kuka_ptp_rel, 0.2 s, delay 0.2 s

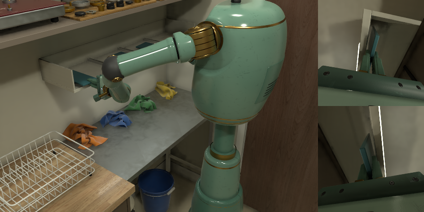R joints 36 49 -67 89 -43 -50 40, 592 -312 1296, 100 0 0, 0 -5 -100, 8. L joints 72 42 -121 89 -18 -78 66, 596 274 1295, 100 0 -1, 1 -5 100, 7. Torso joints 704. Base. Camera -524 1175 1919, 54 -69 -48, -79 -61 -1

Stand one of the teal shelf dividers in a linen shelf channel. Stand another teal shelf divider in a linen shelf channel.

R: PTP_REL {A1 1.54, A2 1.03, A3 -1.06, A4 0.93, A5 1.46, A6 -0.33, A7 -5.89}
R: GRIP(0.0)
L: PTP_REL {A1 1.75, A2 -0.53, A3 -0.83, A4 1.25, A5 1.45, A6 -0.57, A7 -6.05}
L: GRIP(0.0)
